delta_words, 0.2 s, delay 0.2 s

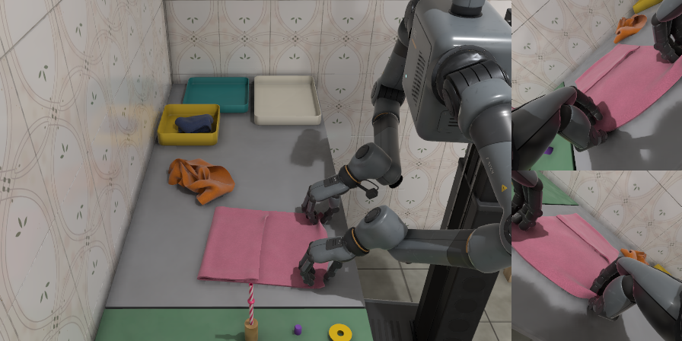R 171 898 1039, -8 100 0, -100 -8 2, 8, tips 17 35 122, 25 58 124, 6 60 124, -13 57 121. L 152 893 835, -9 100 1, 98 9 -17, 19, tips 17 -29 124, 25 -64 124, 6 -64 124, -14 -65 121. Base. Camera 1734, 0 58 82, 100 0 0

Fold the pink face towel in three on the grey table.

R right 1 down 3 away 1 tipaway 0 open 4t500497501i500501501m500500501r500500500 L left 6 away 1 open 23t500511500i501489500m500488500r499489500
